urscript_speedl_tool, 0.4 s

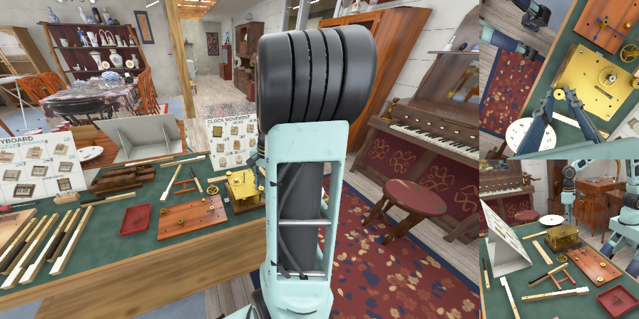R 92 480 482, 0 100 0, -88 0 48, 25. Base. Camera 603, 0 58 81, 100 0 0

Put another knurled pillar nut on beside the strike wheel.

speedl(in_tool([0.000, 0.000, 0.000, 0.00, 0.00, 0.39]), a=5)
rq_move(229)
set_base([0.000, 0.000, 0.000])
